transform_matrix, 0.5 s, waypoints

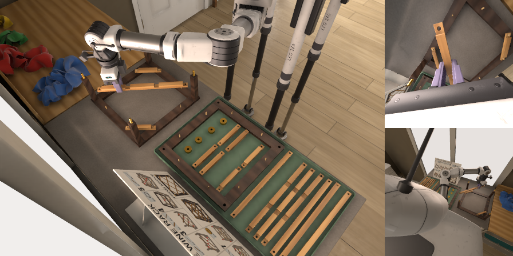R 767 -158 186, 0 0 -100, -67 -74 0, 15. Base. Camera 1024 527 934, -35 -41 -84, -72 70 -4
matrix: 0.738 -0.675 -0.005 0.767 -0.675 -0.738 0.003 -0.158 -0.005 0.001 -1.000 0.186; gripper: 0.015
base: 0.000 0.000 0.000

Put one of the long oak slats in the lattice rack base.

matrix: 0.713 -0.701 0.006 0.772 -0.701 -0.713 0.001 -0.194 0.004 -0.005 -1.000 0.082; gripper: 0.000
